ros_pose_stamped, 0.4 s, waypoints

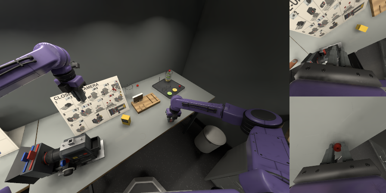R 521 -221 877, 0 0 -100, 4 -100 0, 25. L 479 300 1186, 0 0 -100, -18 -98 0, 12. Base. Camera 131 -3 1536, 70 -3 -71, -4 -100 0
right_pose: {position: {x: 0.5212, y: -0.2208, z: 0.8768}, orientation: {x: 1.000, y: 0.019, z: 0.001, w: 0.000}}
right_gripper: {position: 0.0246}
left_pose: {position: {x: 0.4793, y: 0.2995, z: 1.1857}, orientation: {x: 0.996, y: -0.088, z: 0.001, w: 0.001}}
left_gripper: {position: 0.0124}
base: {forward: 0.0000, left: 0.0000, turn_left: 0.000}

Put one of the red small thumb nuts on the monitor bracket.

right_pose: {position: {x: 0.5132, y: -0.2249, z: 0.9265}, orientation: {x: 1.000, y: 0.019, z: 0.001, w: 0.000}}
right_gripper: {position: 0.0000}
left_pose: {position: {x: 0.4793, y: 0.2996, z: 1.1857}, orientation: {x: 0.996, y: -0.088, z: 0.001, w: 0.001}}
